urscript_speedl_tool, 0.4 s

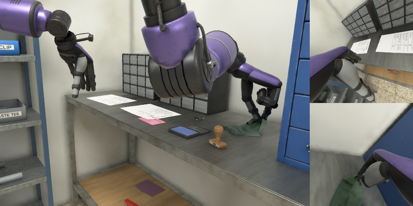R 441 260 943, 14 99 -1, 99 -14 -8, 0, tips 26 70 216, 29 95 218, 12 79 110, -18 75 98, -39 74 89. L -348 198 1160, 0 100 0, -11 0 -99, 168, tips 26 19 216, 37 -182 218, 7 -183 219, -22 -184 213, -49 -181 180. Camera 1207, 0 22 98, 100 -1 0

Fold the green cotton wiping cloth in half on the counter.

speedl(in_tool([0.000, 0.000, 0.000, 0.00, 0.00, 0.00]), a=5) # right
rq_move(255) # right
set_thumb([0.000, 0.000, 0.000]) # right
set_index([0.000, 0.000, 0.000]) # right
set_middle([0.000, 0.000, 0.000]) # right
set_ring([0.000, 0.000, 0.000]) # right
set_little([0.000, 0.000, 0.000]) # right
speedl(in_tool([0.000, 0.000, 0.000, 0.00, 0.00, 0.00]), a=5) # left
rq_move(0) # left
set_thumb([0.000, 0.000, 0.000]) # left
set_index([0.000, 0.000, 0.000]) # left
set_middle([0.000, 0.000, 0.000]) # left
set_ring([0.000, 0.000, 0.000]) # left
set_little([0.000, 0.000, 0.000]) # left
